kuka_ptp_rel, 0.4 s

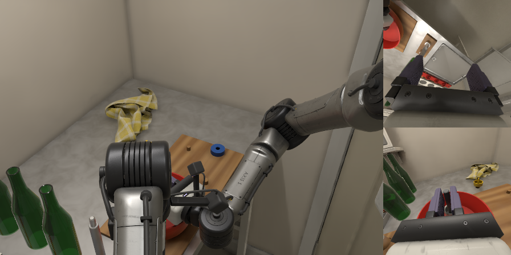R joints 16 48 -57 115 -53 -101 -83, 450 -358 132, 72 -69 5, -69 -72 0, 16. L joints 73 5 -71 98 75 -109 88, 444 -73 269, 0 0 -100, 0 100 0, 94. Torso joints 586. Camera 390 266 769, -2 -79 -61, -100 3 0

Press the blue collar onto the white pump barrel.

R: PTP_REL {A1 0.01, A2 0.01, A3 0.00, A4 0.18, A5 -0.01, A6 -0.09, A7 -0.14}
R: GRIP(28.3)
